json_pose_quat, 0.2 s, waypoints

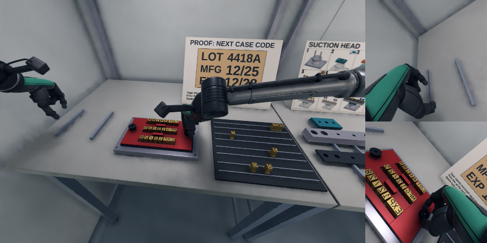R 500 -40 40, 0 1 -100, 98 19 0, 7, tips 8 31 123, 19 62 125, 7 43 69, -10 40 61, -21 40 55. L 555 385 101, 0 0 -100, -99 -16 0, 26, tips 15 -18 124, 15 -75 125, 6 -43 74, -10 -40 66, -21 -39 59. Base. Camera 180 -3 374, 74 -4 -67, -5 -100 1
{"right": {"position": [0.500, -0.040, 0.040], "rotation": [0.004, -0.636, -0.771, -0.004], "gripper": 0.007, "thumb": [0.008, 0.031, 0.123], "index": [0.019, 0.062, 0.125], "middle": [0.007, 0.043, 0.069], "ring": [-0.010, 0.040, 0.061], "little": [-0.021, 0.040, 0.055]}, "left": {"position": [0.555, 0.385, 0.101], "rotation": [0.002, -0.761, 0.648, 0.000], "gripper": 0.026, "thumb": [0.015, -0.018, 0.124], "index": [0.015, -0.075, 0.125], "middle": [0.006, -0.043, 0.074], "ring": [-0.010, -0.040, 0.066], "little": [-0.021, -0.039, 0.059]}, "base": [0.000, 0.000, 0.000]}

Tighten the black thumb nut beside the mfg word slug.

{"right": {"position": [0.501, -0.043, 0.039], "rotation": [0.000, -0.743, -0.669, -0.001], "gripper": 0.000, "thumb": [0.023, 0.063, 0.109], "index": [0.021, 0.032, 0.110], "middle": [0.007, 0.043, 0.066], "ring": [-0.010, 0.040, 0.059], "little": [-0.021, 0.040, 0.053]}, "left": {"position": [0.555, 0.384, 0.101], "rotation": [0.001, -0.759, 0.651, 0.000], "index": [0.015, -0.074, 0.125], "middle": [0.006, -0.043, 0.075], "ring": [-0.010, -0.040, 0.065], "little": [-0.021, -0.039, 0.060]}, "base": [0.000, 0.000, 0.001]}
